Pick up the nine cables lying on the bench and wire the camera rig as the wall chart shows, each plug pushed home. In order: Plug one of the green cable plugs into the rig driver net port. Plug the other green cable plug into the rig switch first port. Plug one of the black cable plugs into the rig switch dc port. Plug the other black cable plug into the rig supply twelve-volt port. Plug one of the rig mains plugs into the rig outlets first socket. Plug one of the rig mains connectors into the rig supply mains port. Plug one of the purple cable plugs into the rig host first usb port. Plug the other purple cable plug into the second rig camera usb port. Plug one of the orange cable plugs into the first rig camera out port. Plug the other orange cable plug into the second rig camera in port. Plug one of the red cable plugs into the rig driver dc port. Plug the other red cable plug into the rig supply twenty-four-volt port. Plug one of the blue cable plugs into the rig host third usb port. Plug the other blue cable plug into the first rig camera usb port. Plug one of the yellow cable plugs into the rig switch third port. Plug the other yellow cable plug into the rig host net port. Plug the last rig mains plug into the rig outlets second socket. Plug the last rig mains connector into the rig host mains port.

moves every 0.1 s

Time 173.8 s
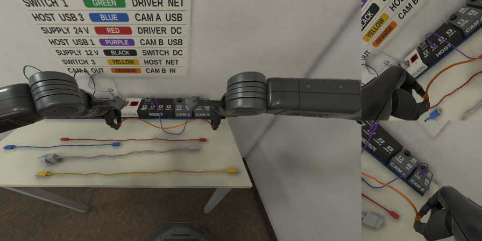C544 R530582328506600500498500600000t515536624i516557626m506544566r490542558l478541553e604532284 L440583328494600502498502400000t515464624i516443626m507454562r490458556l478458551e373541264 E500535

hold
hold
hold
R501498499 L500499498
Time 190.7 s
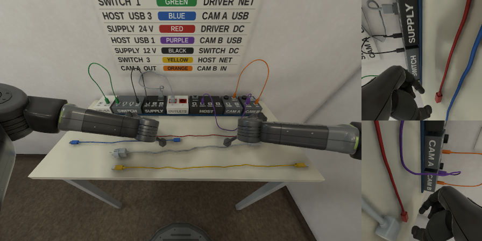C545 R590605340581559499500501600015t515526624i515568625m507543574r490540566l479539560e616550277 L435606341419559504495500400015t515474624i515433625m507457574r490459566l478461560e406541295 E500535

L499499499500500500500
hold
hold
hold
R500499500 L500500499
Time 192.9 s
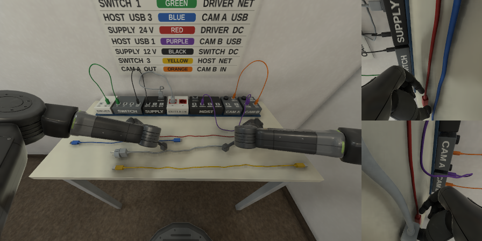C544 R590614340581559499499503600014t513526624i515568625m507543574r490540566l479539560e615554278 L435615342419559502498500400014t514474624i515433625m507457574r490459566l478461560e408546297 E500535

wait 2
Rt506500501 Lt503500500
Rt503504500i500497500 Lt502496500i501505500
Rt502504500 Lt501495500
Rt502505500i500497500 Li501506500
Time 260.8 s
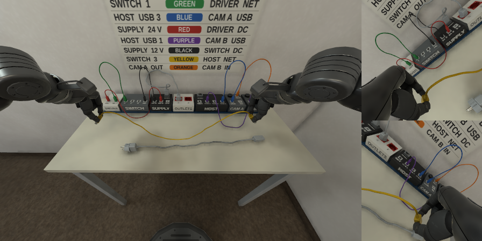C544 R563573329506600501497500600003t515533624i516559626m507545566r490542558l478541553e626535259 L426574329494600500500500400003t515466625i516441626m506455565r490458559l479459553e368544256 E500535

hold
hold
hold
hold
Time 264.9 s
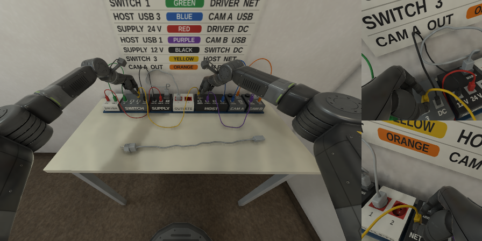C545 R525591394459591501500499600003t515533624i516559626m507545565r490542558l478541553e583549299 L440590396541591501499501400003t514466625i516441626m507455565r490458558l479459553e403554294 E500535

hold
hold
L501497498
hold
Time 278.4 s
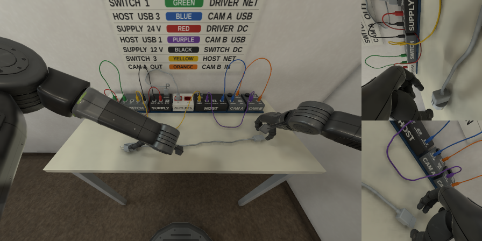C545 R591604336526597502485502599040t515519624i524575625m506575625r490540566l478539560e631547249 L449602323422562494508500400026t515481624i515425626m506456574r490460566l478460559e426523297 E500535

hold
hold
L499500499
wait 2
R498501499 L499503499
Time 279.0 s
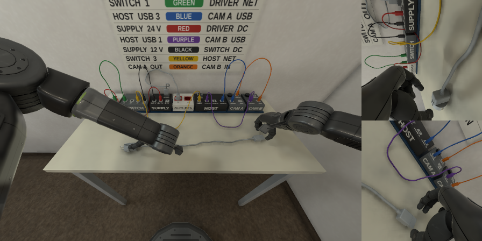C545 R591604336526597502485502599040t515519624i524575625m506575625r490540566l478539560e631547249 L449603324422562494508500400026t515481624i515425626m506456574r490460566l478460559e426524297 E500535

R498504499501501500500 L499508498
R498509499 L499513498
R499512499 L499516498
R499513499 L498516498
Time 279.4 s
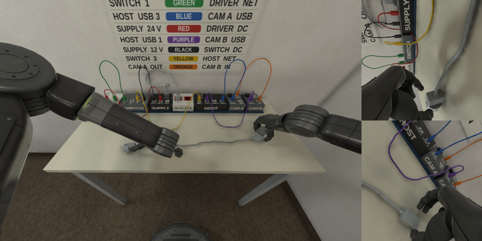C544 R590608336526597503486501599040t515519624i524575625m506575625r490540566l478539560e631548250 L449607323422562494508500400026t515481624i515425626m506456574r490460566l478460559e427527299 E500535

R499513499 L498514499
R499510499 L498511500
R499506498 L499507500
hold
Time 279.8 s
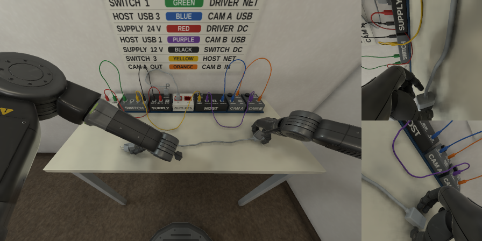C545 R590612336526597503486501599040t515519624i524575625m506575625r490540566l478539560e631549250 L448612323422562494508500400026t515481624i515425626m506456574r490460566l478460559e428530300 E500535

R500500499 L500501499
R500500499
hold
R499500499500501500500
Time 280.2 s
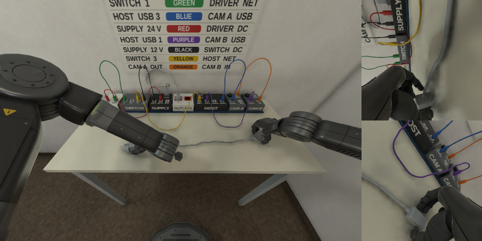C544 R590612336526597503486500599041t515519624i524575625m506575625r490540566l478539560e631549250 L449613324422562494508500400026t515481624i515425626m506456574r490460566l478460559e428531300 E500535

hold
hold
hold
Rt500505500i500496500m500495500 Lt500495500i500506500
hold
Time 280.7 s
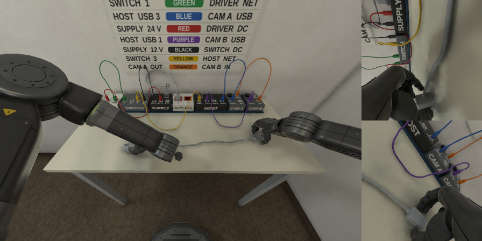C544 R590612336525597503487500599039t515520624i524575625m506574625r490540566l478539560e631549250 L449613324422562494508500400025t515481624i515426626m506456574r490460566l478460559e428531300 E500535

Rm500495500 Lt500495500i500506500
Rt500503500i500495500m500495500 Lt500496500i500506500
Rt500503500m500495500 Lt500496500i500506500
Ri500495500m500495500 Li500506500
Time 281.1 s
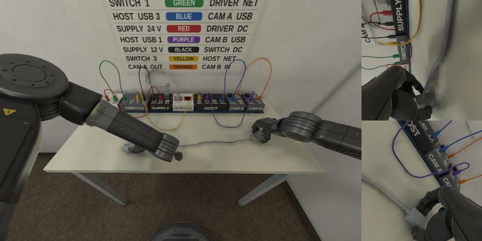C544 R590612336525597503487500599029t515525624i524571625m506567625r490540566l478539560e631549250 L449613323422562494508500400015t515475624i515434626m506456574r490460566l478460559e428531300 E500535

Rt500503500i500495500m500495500 Lt500496500i500506500
Rt500503500i500495500m500495500 Lt500496500i501506500
Rt500504500i500495500m500495500 Lt500496500
Rt499499500i500494500m500500499 Lt500493498i501509497m500500499
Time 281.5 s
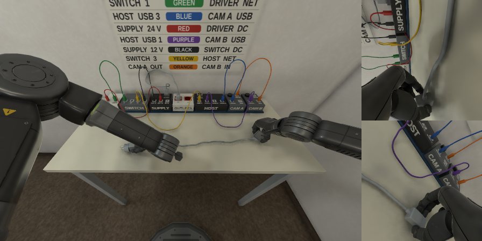C544 R590612336525597503487500599023t516527624i524566626m506563626r490540566l478539560e631549250 L449612324422562494508500400010t515472625i516438626m506456574r490460566l478460559e428531300 E500535

Ri500494500m500501499 L499499499t501485495i502517493m500500497r500500497l501500498
Ri500494500 Lt502477492i504523490
Li504521491m500500497l501499497
Rt501510498i499495498m500496499r500500499l501500499 Lt502476492i503521491m500500497r500500497
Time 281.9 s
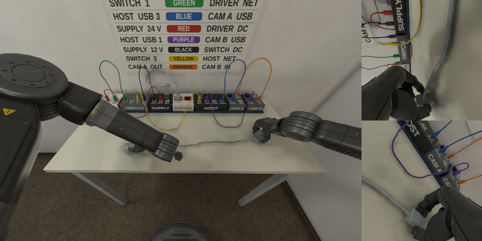C544 R590612336525597503487500599023t515525624i524562626m506564625r490540566l478539560e631549251 L449612324422562494508500400008t515471624i519441626m506456571r490460563l479460557e428531300 E500535

R500501498t502519495i499492497m499492497r500500497l501500497 Li500522491m500500497l500500498
Rt503525492i498489495m499490496 Lt504477492m500500497r500500497l500500498
Ri498488496r500500497l501500497
R500500498t502522493i498487496m500490496r500500497l501500497 L499498499m500500497r500500497l500499498
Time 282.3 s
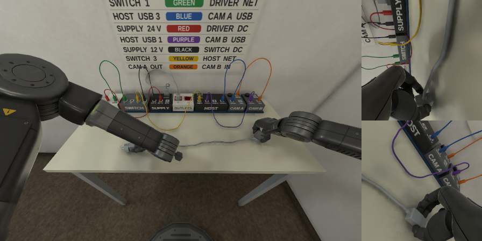C545 R590612336525597503487500599019t515528624i523563625m506562625r490540563l479539557e631549250 L449613323422562494508500400008t515471624i516440626m506456567r491460560l479460554e428531300 E500535

R500496499e499495501 L500495499e503495499
R499492499r500500497l500500498 L500491499
R498486499500500501500t502519494i499489496m499492497r500500497l500500498 L501486500t503478493m500500497r499499498l500499498
R497481498500500502500t501515496i499491497m499494498l500500498 L500482500500500498500
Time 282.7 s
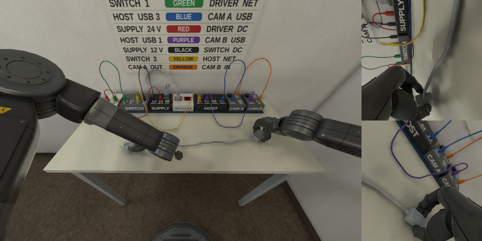C544 R590610336525597503487501599019t515528624i524562626m506562625r490540560l479539554e631548250 L449610323422562494508500400008t516471624i516440626m507456565r490459558l479459552e428528299 E500535

R496478497500500507500r500501498l500501498 L502478501500500493500
R496476496499500512500 L503478501501500487500m500499499r500498499
R496477496499501517500t502516496r499501499l500501499 L504479503501500483500
R496477496499501520500 L504480504501501480500
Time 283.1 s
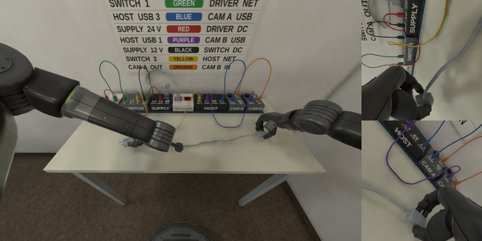C544 R589602335512599502488500599019t514528624i524562626m506562625r490541558l479540552e633548246 L451603324431572494508500400009t516471624i516440626m507455563r490458556l478458551e420523296 E500535

R494477496499501521500r499501499l500501499 L505479505501501479500e465490482
R492477496499501521500 L506477505501501478500e465491480
R491478494498501521500 L508476505501501479500
R491478493498501521500r500502499 L508476505501501479500
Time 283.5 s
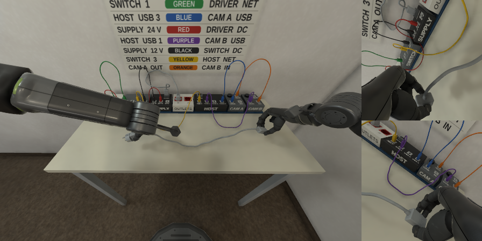C544 R585594334484599500489498599019t514528624i524562626m506562625r490541557l478541551e634549240 L454595327454589496506499400009t516471624i516440626m507455563r490457556l478458551e406520289 E500535

R490477492499501521500 L509475505501501479500
R488476492499502521500 L510475505501501478500
R487478492499502521500 L511476505501501478500
R487480493499501520500 L509478506501501480500
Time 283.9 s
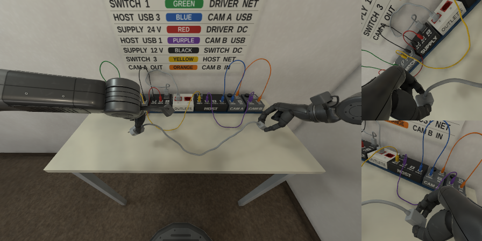C544 R580585331457590499492497600019t514528624i524562626m506562625r490543556l478541551e635551235 L460586329481598498504499400009t515471624i516440626m507455563r490457556l478458551e395522282 E500535

R490484495499501517500 L507482504501500484500
R494487497499500512500 L504487503501500488500e489502491
R497493498499500506500
R499497499500500502500 L500497500
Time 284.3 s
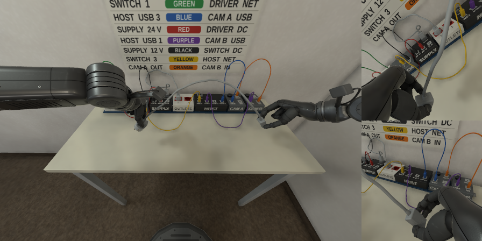C544 R577580330442581498493497600019t514528624i524562626m506562625r490543556l478541551e636552233 L463581331498600499503499400009t516471624i516440626m507455563r490457556l478458551e391523278 E500535

R499499499
R499499499
hold
hold
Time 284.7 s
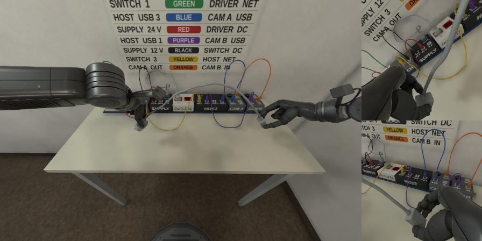C544 R577580330441581499493497600019t514528624i524562626m506562625r490543556l478541551e636552233 L463581331498600499503499400009t516471624i516440626m507455563r490457556l478458551e391523278 E500535

hold
R498499498
hold
Rt503516496i498491497m500493497
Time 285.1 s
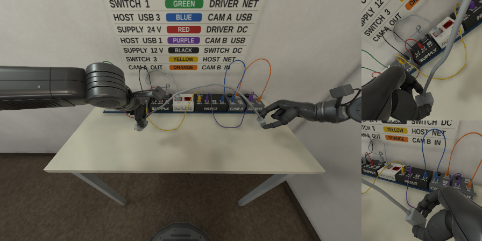C544 R577581330442581499493497600019t514528624i524562626m506562625r490543556l478541551e636552233 L463581331498600499503499400009t516471624i516440626m507455563r490457556l478458551e391523278 E500535

hold
hold
B501497500
B502489500
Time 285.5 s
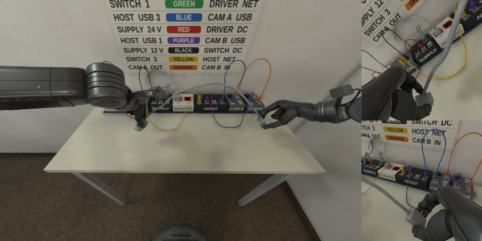C544 R577581330442581499493497600019t515528624i524562626m506562625r490543556l478541551e636552233 L463581331498600499503499400009t516471624i516440626m507455563r490457556l478458551e391523278 E500535

B505477500
B508465500
B511455500
B512446501
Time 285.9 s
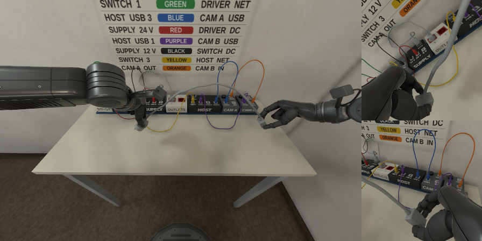C544 R578580330442581499493497600019t515528624i524562626m506562625r490543556l478541551e637552233 L464581331498600499503499400009t516471624i516440626m507455563r490457556l478458551e392523279 E500535

B513441501
B514438501
B514439500
B514440500
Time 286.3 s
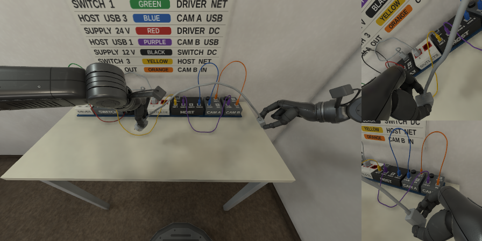C544 R577581330442581499493497600019t515528624i524562626m506562625r490543556l478541551e636552233 L463581331498600499503499400009t516471624i516440626m507455563r490457556l478458551e391523278 E500535

B512446500
B511454501
B509463501
B506474500
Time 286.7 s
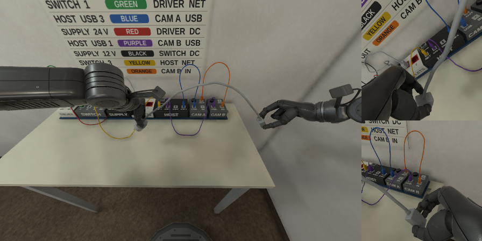C544 R576581330441581499493497600019t515528624i524562626m506562625r490543556l478541551e634552233 L462581331497600499504499400009t516471624i516440626m507455563r490457556l478458551e389523278 E500535

B502487500
hold
hold
hold
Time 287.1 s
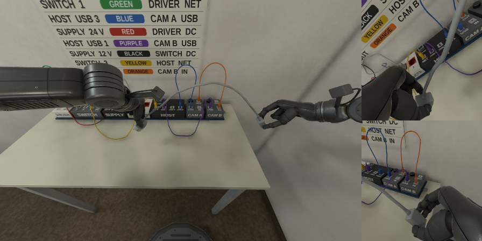C544 R576580330442581499493497600019t515528624i524562626m506562625r490543556l478541551e636552233 L462581331498600499504499400009t516471624i516440626m507455563r490457556l478458551e390523278 E500535

hold
hold
hold
hold
